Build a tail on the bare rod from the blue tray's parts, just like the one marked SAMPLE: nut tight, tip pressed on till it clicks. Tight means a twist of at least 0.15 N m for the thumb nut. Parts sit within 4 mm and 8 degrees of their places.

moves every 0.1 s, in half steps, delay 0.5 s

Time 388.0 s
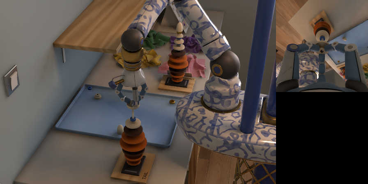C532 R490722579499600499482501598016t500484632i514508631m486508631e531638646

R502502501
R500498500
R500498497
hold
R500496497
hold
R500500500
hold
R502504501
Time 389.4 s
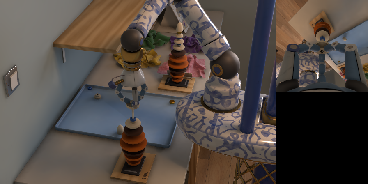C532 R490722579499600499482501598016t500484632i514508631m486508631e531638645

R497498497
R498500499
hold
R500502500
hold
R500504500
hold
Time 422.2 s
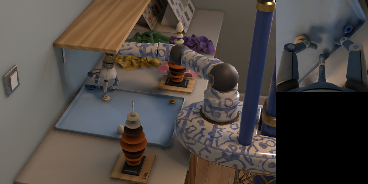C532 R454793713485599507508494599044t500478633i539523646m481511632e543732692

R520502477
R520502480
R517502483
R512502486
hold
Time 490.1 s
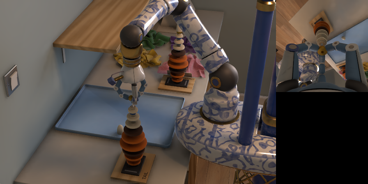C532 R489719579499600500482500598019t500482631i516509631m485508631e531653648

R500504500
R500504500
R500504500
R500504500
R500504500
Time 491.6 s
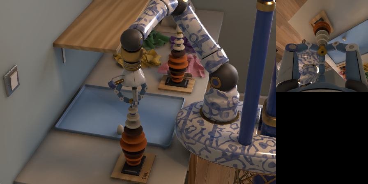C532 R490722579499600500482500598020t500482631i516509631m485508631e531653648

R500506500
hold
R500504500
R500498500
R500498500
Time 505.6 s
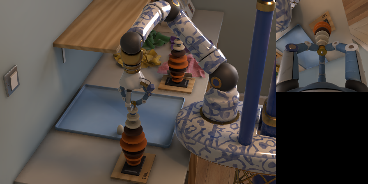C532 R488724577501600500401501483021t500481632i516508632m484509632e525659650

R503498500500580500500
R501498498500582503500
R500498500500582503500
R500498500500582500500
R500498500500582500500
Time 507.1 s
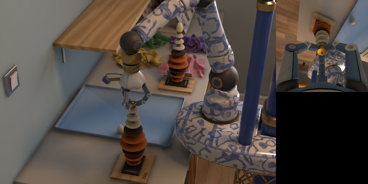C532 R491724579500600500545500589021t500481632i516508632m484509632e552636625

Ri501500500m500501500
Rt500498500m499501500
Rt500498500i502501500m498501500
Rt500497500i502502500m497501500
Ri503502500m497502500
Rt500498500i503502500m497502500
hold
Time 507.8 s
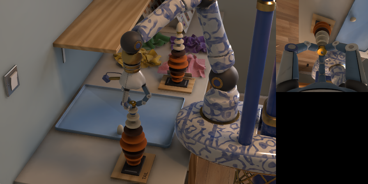C532 R491724579499600500549501587023t500480632i517509633m483510633e552636624

Ri501501500
Rt500499501
Ri500501500
hold
hold
hold
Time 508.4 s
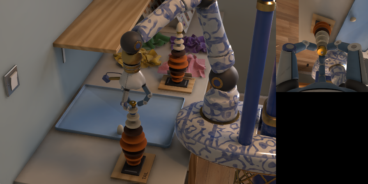C532 R491724579499600500549500587032t500476632i521511633m479512633e552636624

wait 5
R500500500500490500500
R500500500500466500500
R500498500500444500500
R500498500500436500500
R500500500500436500500
R500500500500436500500
R502500501500436500500
R500500503500436500500
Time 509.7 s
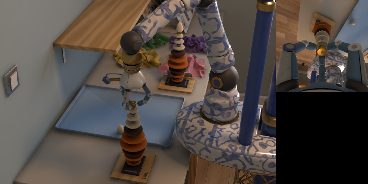C532 R490724579499600500535500594033t500475633i521512633m479512633e552636625

R502500501501438498500
R500500500501438498500
R498500499500436500500
R500500500500436500500
R500500500500436500500
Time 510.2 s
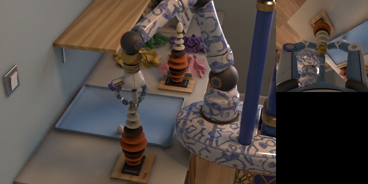C532 R489724579499600499476500597033t500475633i521512633m479512633e549637629

R500500500498438499500
R500500500498438499500
R500500500500436500500
R500500500500436500500
R500500500500438500500
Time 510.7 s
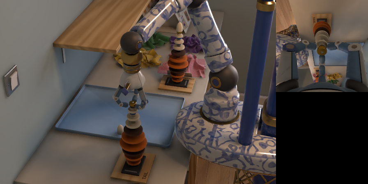C532 R489724579500600500427500568033t500475633i521512633m479512633e545640634

R500498500500438500500
R500500500500436500500
R500500500501436498500
R500500500501436498500
R502500501500438500500
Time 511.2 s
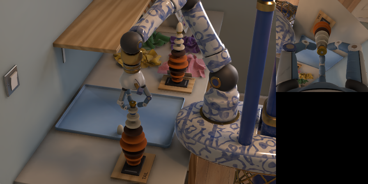C532 R488724577501600499401501517033t500475633i521512633m479512633e539644640

R502500501500438500500
R502500501500436500500
R500500497500436500500
R500500500500436500500
R500498500500448500500
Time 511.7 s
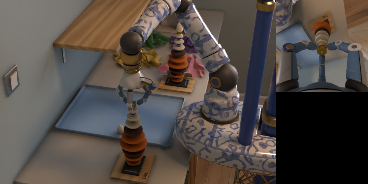C532 R489724576501600500411501455033t500475633i521512633m479512633e533651646

R500500500500474500500
hold
hold
hold
hold
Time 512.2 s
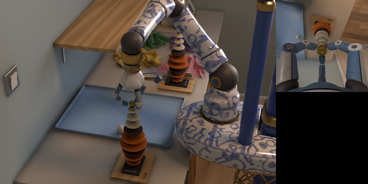C532 R490724576501600500448501415033t500475633i521512633m479512633e527657650

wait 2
Rt500506500i495497500m505497500
R501500498501498498500
hold
R500500500500500500500t500504500i495497500m505497500
Rt500499499i495497499m501499499
Rt500500499i498499499m502499499
Rt500502497i496498496m505497496
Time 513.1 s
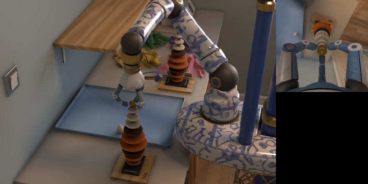C532 R490724576501600500450501413031t500477633i520512633m480512633e527657650

Rt500503498
Ri496498497
hold
hold
hold
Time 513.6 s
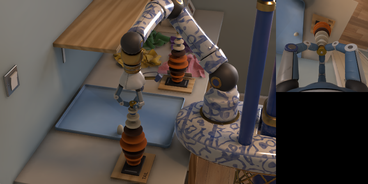C532 R490725576501600501451501413022t500480632i515509633m484509633e527657650

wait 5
Rm505497497
Ri495497497
hold
hold
hold
hold
Rt500503499
Rm506497497
hold
hold
R500498500500516500500
R500498500500546500500
R500498500500570500500
R502498501500580500500
R502498501499584502500
R499498502500584503500t500503498i494499497m505495496
R499498502500582500500
R500498500500582500500
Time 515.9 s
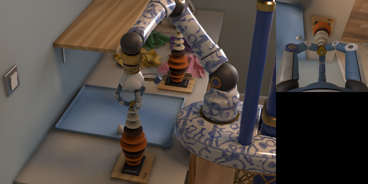C532 R489725576501600500428501431021t500481632i516508632m485510633e530653647

R502498501500582500500
R502498501500582500500
R500498500500582500500
R500498500499582502500
R500498500500580503500
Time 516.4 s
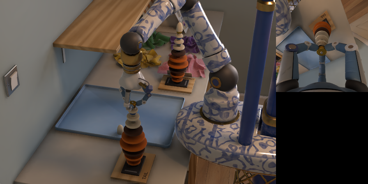C532 R488725577501600500400501491021t500481632i516508632m485509633e538645640

R502498501502580501500
R500498500500582500500
R500498500500582500500
R502498501500582500500
R502498501500582500500
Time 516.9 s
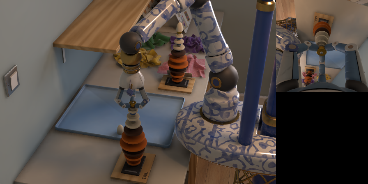C532 R488725578500600499421501562020t500481632i516508632m484509633e547639631

R502498501502582501500
R500498500502582501500
R500498500500582500500
R500498500499566502500
R500498500500536500500
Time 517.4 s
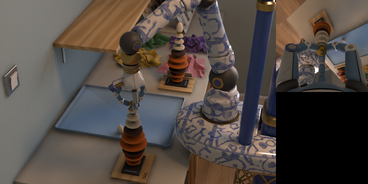C532 R489725580500600499491501600020t500481632i515508632m484509633e553635622

Ri494500497
R500498500
hold
R500500500500500500500t500501499i497499498m503498498
Rt500501500i500499500m501500500
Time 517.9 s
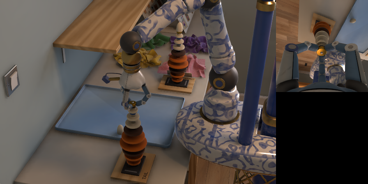C532 R491725580499600500548501588020t500481632i515508632m484509633e555635619

Rt500499500i501500500m499500500
Rt500498500i501501500m499501500
Rt500497500i502502500m498501500
Rt500497500i502502500m498501500
Ri503502500m497502500
Rt500498500i503502500
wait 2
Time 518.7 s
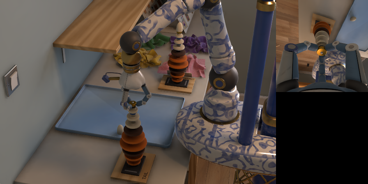C532 R491725580500600500550500587024t500479632i517509633m483510633e555635619

Ri501501500
hold
hold
hold
hold
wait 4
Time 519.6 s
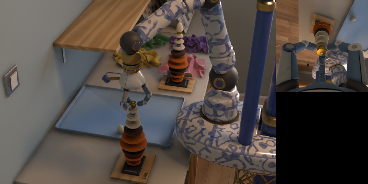C532 R491725580500600500550500587032t500476632i521512633m480512633e555635619

hold
R500500500500488500500
R500500500500464500500
R500498500500446500500
R500498500500438500500
R502500501500436500500
R503500500500436500500
R501500498500436500500
R500500500500436500500
R499500502500436500500
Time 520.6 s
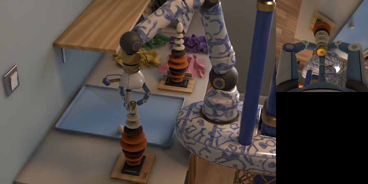C532 R490724580500600500518500598032t500476632i521512633m480512633e555635619

R500500500500436500500
R500500500501436498500
R500500500501436498500
R500500500498438499500
R501498498498438499500
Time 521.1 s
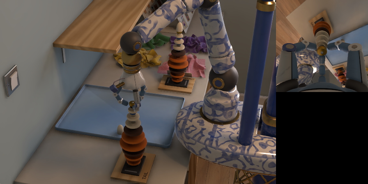C532 R489725579500600500466500594032t500476632i521512633m480512633e554635621

R500498500500436500500
R500500500500436500500
R500500500500436500500
R500500500500436500500
R500500500500438500500
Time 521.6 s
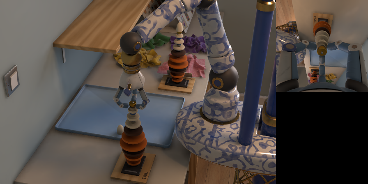C532 R489725578501600500420501560032t500476632i521512633m480512633e552636623

R500500500500438500500
R499500502500436500500
R499500502500436500500
R500500500500436500500
R502500501500438500500
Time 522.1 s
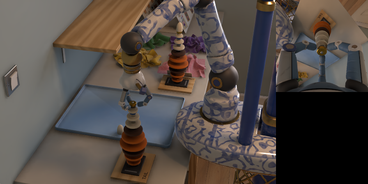C532 R488725577500600500400500506032t500476632i521512633m480512633e550637626

R501500498501438498500
R500500500501436498500
R500500500500436500500
R500498500500448500500
R500498500500474500500
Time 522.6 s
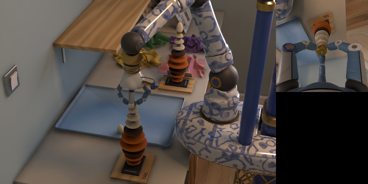C532 R489725576500600500416500445032t500476632i521512633m480512633e546639633

R500500500500492500500
hold
R501500498
hold
hold
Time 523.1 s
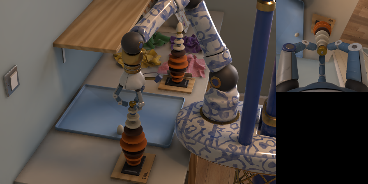C532 R489725576500600501450501413032t500476632i521512633m480512633e542642638

hold
R500500500t500505501i496497500m505497500
hold
Rt500505500i496497500m505497499
Rt500501500i495498500m505497500
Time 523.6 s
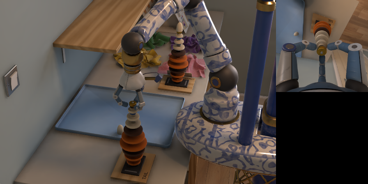C532 R490725576500600501450501413032t500476632i521512633m480512633e542642638

Rt500499500i495498500m501499500
Rt500500499i499500499m501499499
Rt500503498i496498497m504497497
Ri496498496m505497496
Ri496498497
hold
Rm504498498
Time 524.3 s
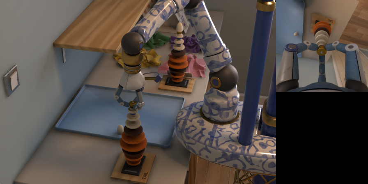C532 R490725575500600501450501413023t500479633i516509633m484509634e542642638

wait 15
R500498500500516500500
R500498500500546500500
R500498500500572500500
R499498502500582500500
R499498502500582500500i495499498m504496497
R499498502500582500500t500503498i495499497m505496496
R499498502499582502500i494499497
R500498500499582502500
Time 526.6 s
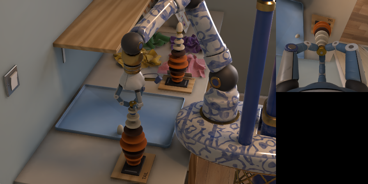C532 R489725576500600501433501426021t500480632i516508632m485510633e545640633

R500498500500582500500
R500498500500582500500
R500498503502582501500
R500498503502582501500
R500498500500582500500
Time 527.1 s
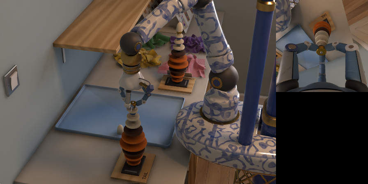C532 R488725577501600500401501484021t500480632i516508632m485509632e550637626

R502498501500582500500
R502498501500582500500
R502498501500582500500
R502498501500582500500
R502498501502582501500
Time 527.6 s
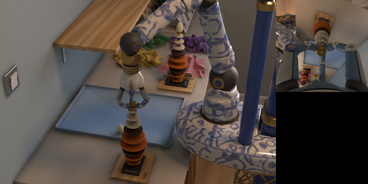C532 R488725579500600500421500562021t500480632i516508632m485509632e554635620

R500498500502582501500
R500498500500582500500m504495497
R500498500499582502500
R500498500500566500500
R500498500500536500500
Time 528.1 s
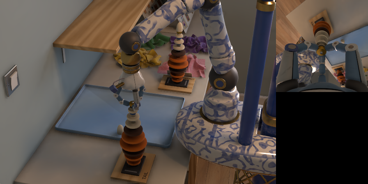C532 R489725580501600500477500597021t500481632i516508632m485509632e555635618

hold
hold
R500500500500500500500t500502499i496498498m504497498
Rt500501499i499499499m502499499
Rt500499500i501500500m499500500
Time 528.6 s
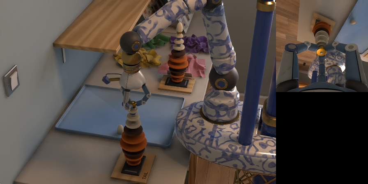C532 R491725580500600500546500589021t500481632i515509632m485509632e557634616

Rt500499500i501501500m499500500
Rt500498500i501501500m498501500
Rt500497500i502502500m498501500
Rt500496500i503502500m497502500
Rt500498500i503502500m496502500
Rm497501500
Ri502501500
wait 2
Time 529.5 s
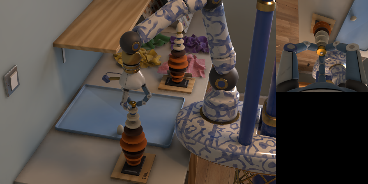C532 R491725580500600500550500586025t500478632i517510632m482510633e557634616

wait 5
R500500500500488500500
R500500500500464500500
R500498500500444500500
R501498498500436500500
R501500498500436500500
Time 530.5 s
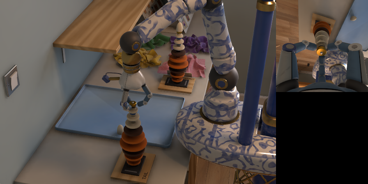C532 R491725580500600500550500586032t500476632i521512632m479512633e557634616

R500500500500436500500
R500500500500436500500
R500500500500438500500
R500500500500438500500
R501500498500436500500
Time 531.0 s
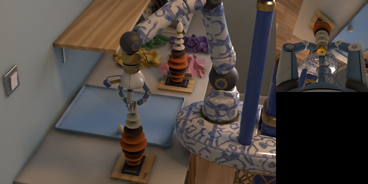C532 R490725580500600500512500599032t500476632i521512632m479512633e556634616

R500500500501436498500
R500500500501436498500
R500500500498436499500
R502498501498436499500
R500498500500438500500
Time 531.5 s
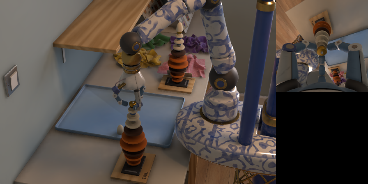C532 R489725579500600500456500590032t500476632i521512632m479512633e556634617

R500500500500438500500
R500500500500436500500
R502500501500436500500
R500500500500436500500
R500500500500436500500
